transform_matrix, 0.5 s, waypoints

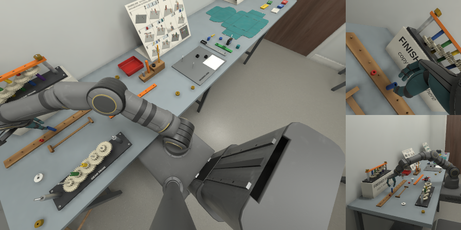R 529 382 73, 1 0 -100, 98 17 1, 24, tips 13 21 104, 20 57 105, 6 58 105. Base. Camera -17 114 551, 31 -32 -90, -72 -69 0
matrix: -0.174 0.985 0.007 0.529 0.985 0.174 0.002 0.382 0.001 0.007 -1.000 0.073; gripper: 0.024; thumb: 0.013 0.021 0.104; index: 0.020 0.057 0.105; middle: 0.006 0.058 0.105
base: 0.000 0.000 0.000

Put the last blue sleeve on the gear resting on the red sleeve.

matrix: -0.174 0.985 -0.005 0.527 0.985 0.174 0.001 0.381 0.002 -0.005 -1.000 0.038
